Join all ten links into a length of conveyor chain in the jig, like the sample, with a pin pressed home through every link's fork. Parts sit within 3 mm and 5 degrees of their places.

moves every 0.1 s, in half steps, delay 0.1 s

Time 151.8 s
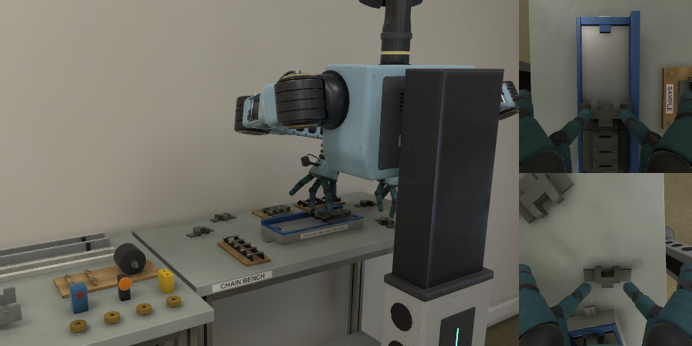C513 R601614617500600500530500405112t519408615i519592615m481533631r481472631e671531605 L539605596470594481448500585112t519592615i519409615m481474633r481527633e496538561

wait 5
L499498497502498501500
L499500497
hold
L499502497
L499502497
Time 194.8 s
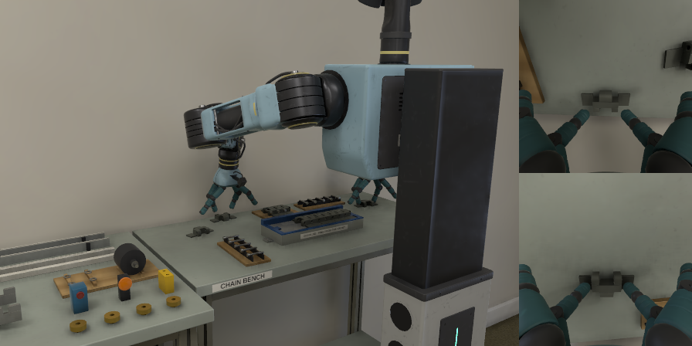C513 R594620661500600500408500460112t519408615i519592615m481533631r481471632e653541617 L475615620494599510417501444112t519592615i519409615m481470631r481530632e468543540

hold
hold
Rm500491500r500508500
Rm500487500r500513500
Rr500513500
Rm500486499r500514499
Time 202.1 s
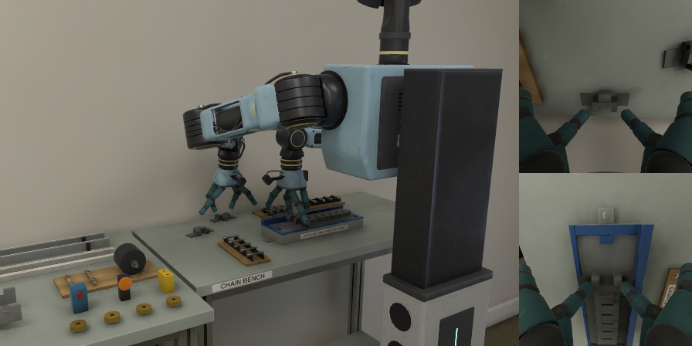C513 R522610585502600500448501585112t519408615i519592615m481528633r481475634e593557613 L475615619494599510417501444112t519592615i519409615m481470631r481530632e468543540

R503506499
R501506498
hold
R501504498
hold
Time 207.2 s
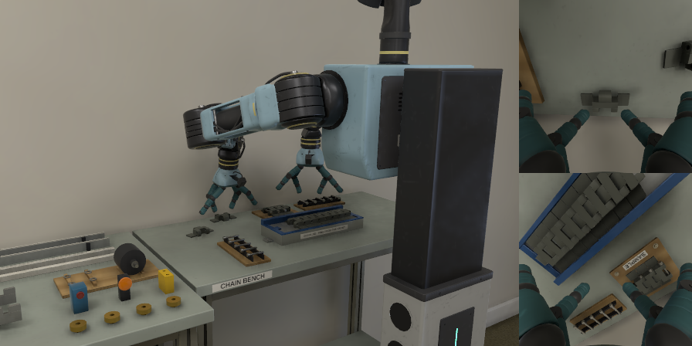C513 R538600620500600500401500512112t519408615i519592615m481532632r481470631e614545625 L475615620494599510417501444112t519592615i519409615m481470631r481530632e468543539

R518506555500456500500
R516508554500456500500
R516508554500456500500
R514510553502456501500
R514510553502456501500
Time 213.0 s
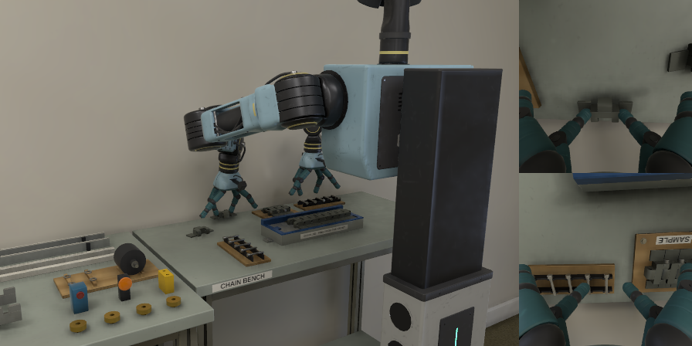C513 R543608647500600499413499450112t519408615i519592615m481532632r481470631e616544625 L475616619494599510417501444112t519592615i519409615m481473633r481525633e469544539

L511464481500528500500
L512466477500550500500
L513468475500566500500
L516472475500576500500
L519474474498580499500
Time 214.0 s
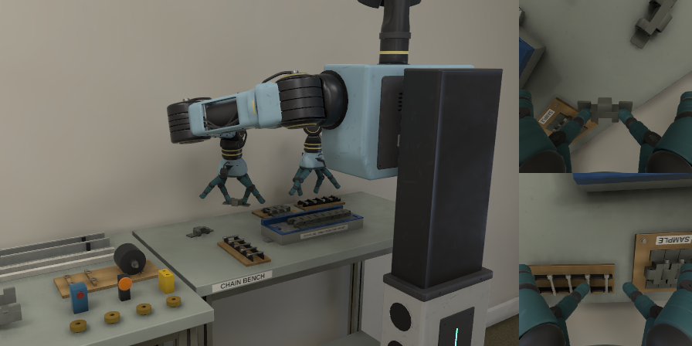C513 R543608647500600499413499450112t519408615i519592615m481532632r481470631e616544625 L482605610504599511405500532112t519592615i519409615m481473633r481525633e460538530

L524482472498580499500
L526484473498580499500
L526486473498580499500
L528486474500582500500
L528486474500582500500
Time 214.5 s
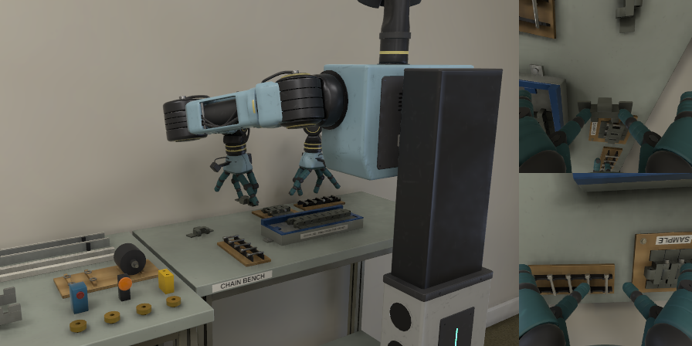C513 R543608647500600499413499450112t519408615i519592615m481532632r481470631e616544625 L487601604509599507440500580112t519592615i519409615m481473633r481525633e459537528

L531486473500582500500
L531488473500580500500
L532490474498580499500e502490508
L531490476498580499500
L533490477498582499500
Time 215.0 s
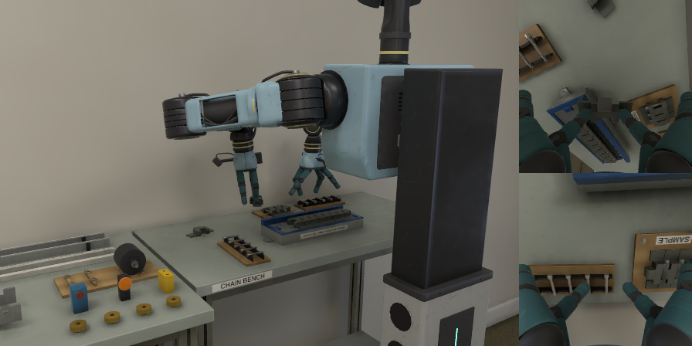C513 R543608647500600499413499450112t519408615i519592615m481532632r481470631e616544625 L493599598512599500496500600112t519592615i519409615m481473633r481525633e458535527

L533492477500580500500
L535494478500580500500
L536494476500580500500
L535494478500582500500
L537496479500582500500
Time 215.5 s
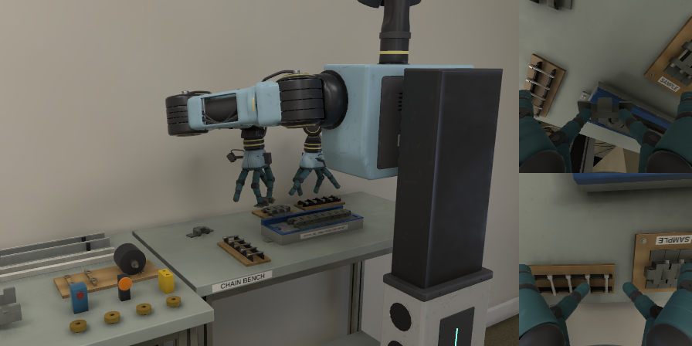C513 R543608647500600499413499450112t519408615i519592615m481532632r481470631e616544625 L500597594509599493554500584112t519592615i519409615m481473633r481525633e460534530

L537498479500580500500
L538498480500580500500
L537498482498580499500
L539500483498580499500
L540502485498580499500
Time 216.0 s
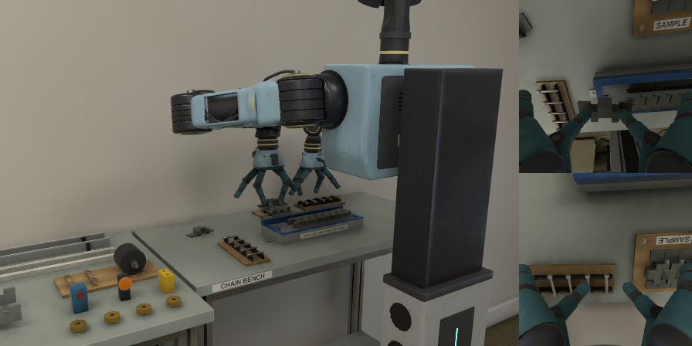C513 R543608647500600499413499450112t519408615i519592615m481532632r481470631e616544625 L507597590504599489590501543112t519592615i519409615m481473633r481525633e462534533

L538504484500580500500
L537506486500580500500
L537508486501580498500
L538510489501580498500e518494526
Re496494503 L539514492500580500500
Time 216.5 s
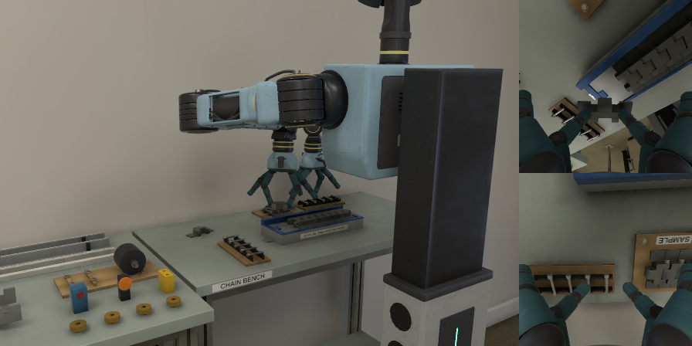C513 R543608647500600499413499450112t519408615i519592615m481532632r481470631e616544625 L516598587497599488598500478112t519592615i519409615m481473633r481525633e465534539

L535516494500580500500
L534520496500580500500
L530524496501578498500
L526526498501574498500
L519526499500554500500
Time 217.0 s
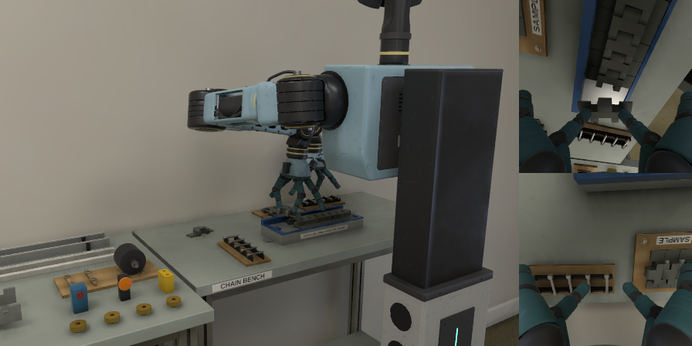C513 R543608647500600499413499450112t519408615i519592615m481532632r481470631e616543626 L523602587491599492572500431112t519592615i519409615m481473633r481525633e469533544

L510524499500532500500
L505518498
L501512498
hold
L499502497502500501500
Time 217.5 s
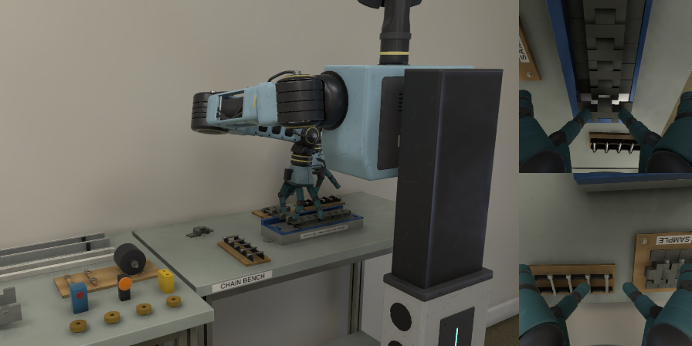C513 R543608647500600499413499450112t519408615i519592615m481532632r481470631e616543626 L525607587490599494553500415112t519592615i519409615m481473633r481525633e471535546

hold
hold
L501498498
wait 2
L501498498500502500500
hold
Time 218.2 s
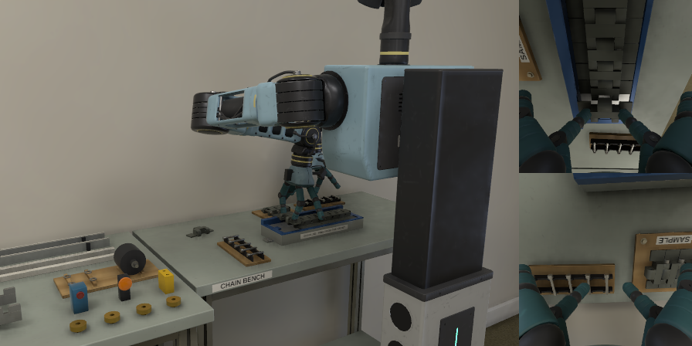C513 R543608647500600499413499450112t519408615i519592615m481532632r481470631e616543626 L525607587490599495553501415112t519592615i519409615m481473633r481525633e471535546

L501500498502502501500
L501500498502502501500
hold
L501502498
hold
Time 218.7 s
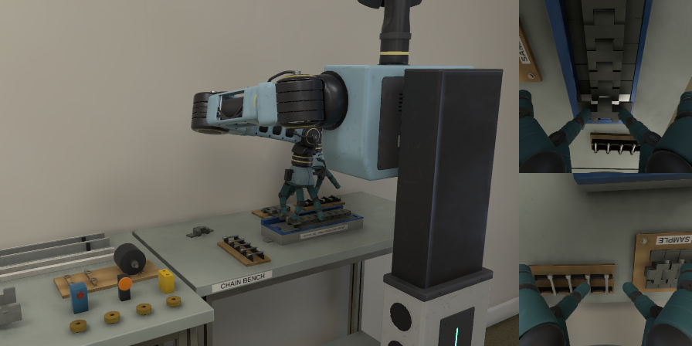C513 R543608647500600499413499450112t519408615i519592615m481532632r481470631e616543626 L525608587489599495551502414112t519592615i519409615m481473633r481525633e472535546

L499504497
hold
L499504497
L501504498
L501506498
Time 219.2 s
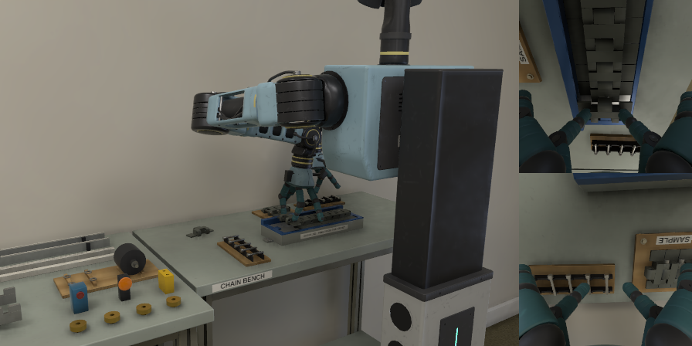C513 R543608647500600499413499450112t519408615i519592615m481532632r481470631e616543626 L525608587489599495551502414112t519592615i519409615m481473633r481526633e472535546

L501508498
L499510497
L499508497
L499506497
L501504498
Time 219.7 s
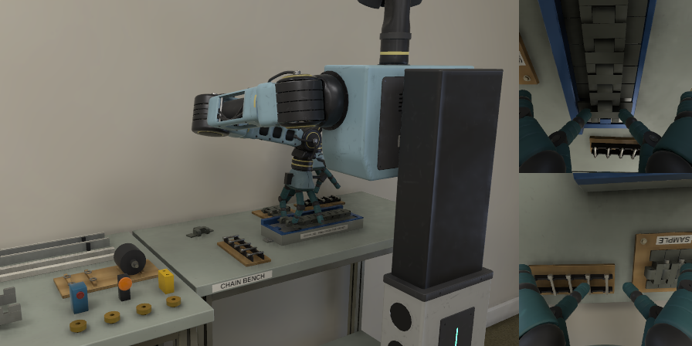C513 R543608647500600499413499450112t519408615i519592615m481532632r481470631e616543626 L525610587489599495551502414112t519592615i519409615m481473633r481526633e472536546

L501504498
L501504498
hold
L499502497
L499502497
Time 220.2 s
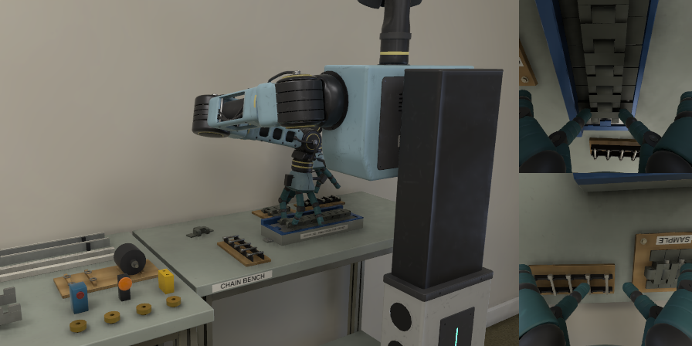C513 R543608647500600499413499450112t519408615i519592615m481532632r481470631e616543626 L525611587489599495551502414112t519592615i519409615m481473633r481526633e472537546

L499504497
L501504498
hold
hold
hold
hold
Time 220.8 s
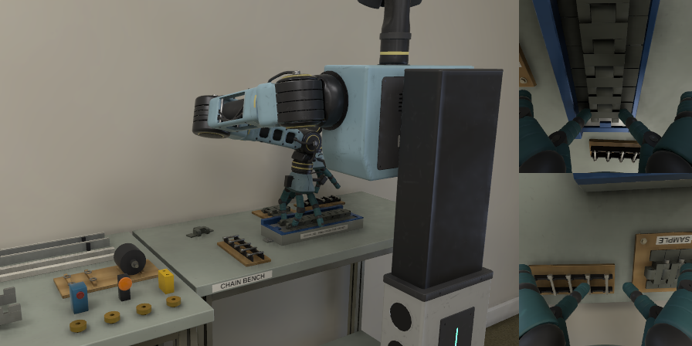C513 R543608647500600499413499450112t519408615i519592615m481532632r481470631e616543626 L525612587489599495551502414112t519592615i519409615m481473633r481526633e472537546

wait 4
Lm500492500r500508500
Lm500488500r500512500
Lm500485499r500515499
Lm500493499r500507499
Lm500500498r500498499
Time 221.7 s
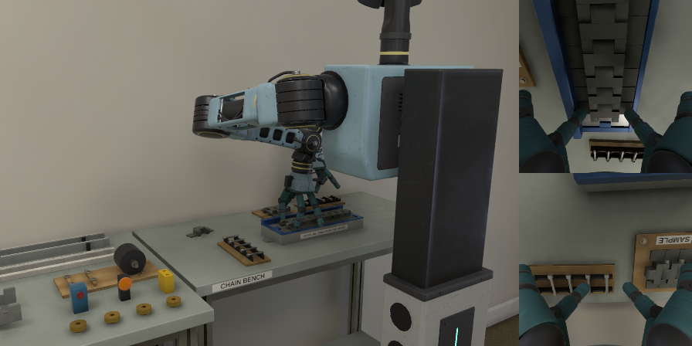C513 R543608647500600499413499450112t519408615i519592615m481532632r481470631e616543626 L525612587489599495551502414112t519592615i519409615m481465633r481535633e472537546

Lm500503498r500494499
Lm500506498r500494500
Lm500504500r500496500
Lm500501500r500498499
hold
